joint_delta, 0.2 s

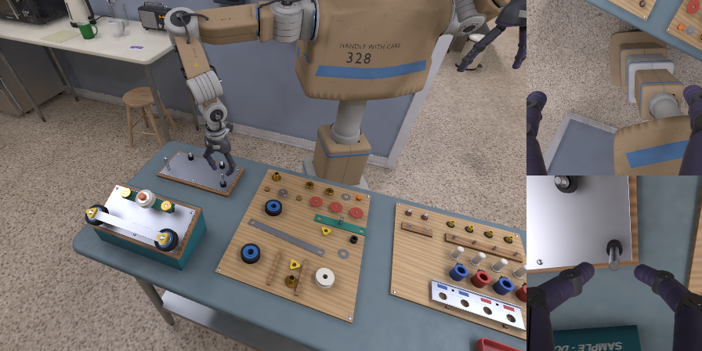R joints 80 92 -106 115 -66 -11 56, 206 -511 977, 0 0 -100, 58 82 0, 37, tips 0 -27 146, 0 27 147. L joints 148 27 -102 113 -84 53 -97, 282 200 1341, 0 0 -100, 0 -100 0, 126, tips 0 75 146, 0 -74 147. Torso joints 665. Base. Camera 915 -449 1653, -70 8 -71, 11 99 0

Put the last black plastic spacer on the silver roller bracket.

R504494506508489500514499t500500500i500500500 L500500500500500500500500
